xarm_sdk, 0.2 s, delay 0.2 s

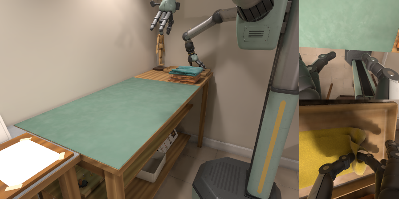R 477 -528 849, -29 -15 -95, -96 5 29, 0, tips 0 4 142, 23 80 145, 0 21 144, -23 78 145. L 448 220 1193, 14 0 -99, 0 -100 0, 55, tips 0 37 145, 23 -103 129, 0 -36 147, -23 -102 129. Base. Camera 43 1107 1207, 46 -81 -36, -87 -49 -1
right.set_servo_cartesian([476.6, -528.3, 848.7, 163.2, -9.0, -90.1])
right.set_gripper_position(0)
right.move_thumb(0.0, 3.8, 141.8)
right.move_index(23.0, 79.6, 144.8)
right.move_middle(0.0, 20.9, 144.4)
right.move_ring(-23.0, 77.9, 144.9)
left.set_servo_cartesian([447.7, 219.6, 1193.3, -179.8, -8.0, -0.2])
left.set_gripper_position(371)
left.move_thumb(0.0, 36.8, 145.1)
left.move_index(23.0, -102.6, 129.3)
left.move_middle(0.0, -36.0, 147.1)
left.move_ring(-23.0, -102.5, 129.3)
base.move(0.0, 0.0, 0.0)

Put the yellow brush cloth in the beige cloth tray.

right.set_servo_cartesian([476.4, -529.0, 852.9, 164.2, -9.2, -90.2])
right.set_gripper_position(288)
right.move_thumb(0.0, -34.6, 144.6)
right.move_index(23.0, 100.2, 130.5)
right.move_middle(0.0, 30.0, 147.2)
right.move_ring(-23.0, 100.5, 131.3)
left.set_gripper_position(375)
left.move_thumb(0.0, 36.4, 145.1)
left.move_index(23.0, -102.5, 129.3)
left.move_middle(0.0, -35.6, 147.1)
left.move_ring(-23.0, -102.8, 129.4)
base.move(0.0, -0.1, 0.0)
